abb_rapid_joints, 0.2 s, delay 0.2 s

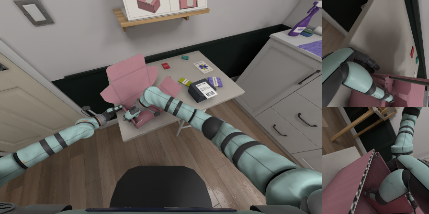R joints 59 6 -50 73 103 -76 -52, 414 167 791, 8 30 -95, -56 80 21, 4, tips 12 24 103, 17 39 104, 3 41 104. L joints 16 63 -40 107 62 1 130, 491 217 816, 46 -87 18, -61 -16 78, 51, tips 12 -4 107, 17 -65 106, 3 -69 105. Torso joints 206. Base. Head 0 47. Camera 159 2 1314, 55 0 -84, 0 -100 0
T_ROB_R: MoveAbsJ [59.1,6.3,-50.3,72.8,103.3,-75.8,-52.3], vmax, fine, tool0;
T_ROB_R: g_MoveTo 3.5;
T_ROB_R: Set_thumb [12.5,24.1,103.3];
T_ROB_R: Set_index [17.3,39.1,104.0];
T_ROB_R: Set_middle [3.4,41.3,104.1];
T_ROB_L: MoveAbsJ [16.0,63.5,-39.8,107.1,62.5,1.5,129.7], vmax, fine, tool0;
T_ROB_L: g_MoveTo 50.8;
T_ROB_L: Set_thumb [11.9,-3.7,106.6];
T_ROB_L: Set_index [17.3,-65.5,106.2];
T_ROB_L: Set_middle [2.7,-68.6,105.4];
Set_torso [206.2];
Set_base [0.0,0.0,0.0];
Set_head [0.1,47.0];

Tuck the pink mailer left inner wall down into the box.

T_ROB_R: MoveAbsJ [58.4,5.4,-50.2,70.2,103.1,-75.3,-54.9], vmax, fine, tool0;
T_ROB_R: g_MoveTo 0.0;
T_ROB_R: Set_thumb [16.6,54.5,89.1];
T_ROB_R: Set_index [15.3,19.1,91.0];
T_ROB_R: Set_middle [4.8,29.3,96.2];
T_ROB_L: MoveAbsJ [16.6,63.8,-40.6,106.9,62.6,1.9,129.9], vmax, fine, tool0;
T_ROB_L: g_MoveTo 51.5;
T_ROB_L: Set_thumb [10.3,-1.7,106.5];
T_ROB_L: Set_index [17.3,-65.9,106.1];
T_ROB_L: Set_middle [3.5,-65.6,104.4];
Set_head [0.3,47.0];
